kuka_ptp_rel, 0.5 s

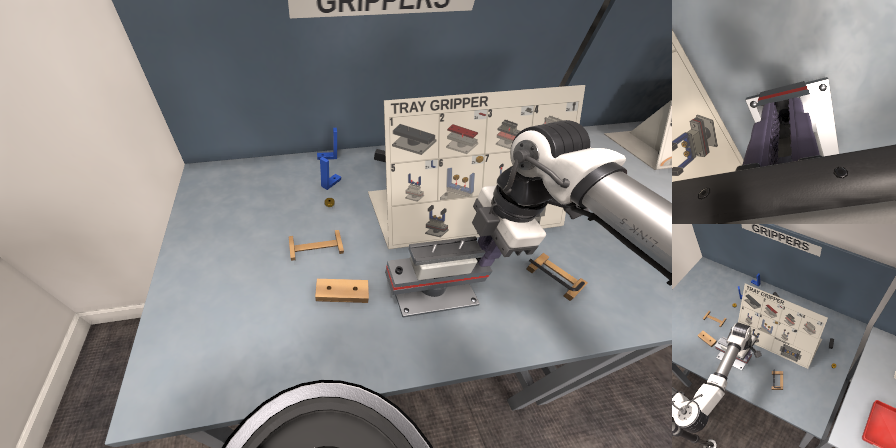R joints 102 103 -84 115 -76 89 101, 560 -295 84, 0 0 -100, -100 -6 0, 12. Torso joints 587. Base. Camera 249 -5 528, 67 -5 -74, -7 -100 0

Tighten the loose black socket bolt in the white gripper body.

PTP_REL {A1 0.56, A2 1.81, A3 -0.96, A4 0.44, A5 1.11, A6 -1.76, A7 23.21}
GRIP(0.0)
